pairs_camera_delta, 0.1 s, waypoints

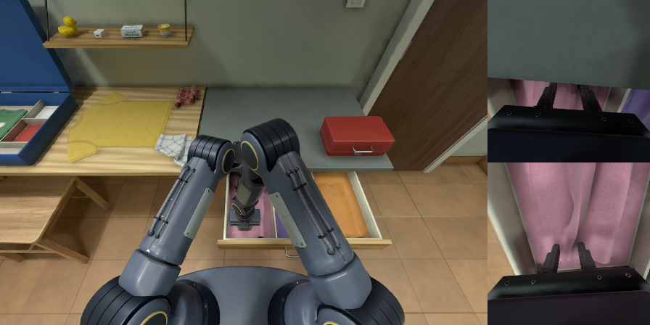R 4 261 852, 0 62 79, 100 -1 0, 32. L 40 109 968, 0 62 79, 100 -1 0, 41. Base. Head 0 52. Camera 1536, 0 -61 -79

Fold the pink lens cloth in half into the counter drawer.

R: position x=-4 y=-1 z=+0 rotation rx=+0.5 ry=+0.2 rz=+0.4 grip=+12 | L: position x=-4 y=+0 z=+0 rotation rx=+0.0 ry=+0.1 rz=+0.6 grip=+15 | base forward=-1 left=+0 turn_left=+0.0 | head pan=-0.1 tilt=+0.0
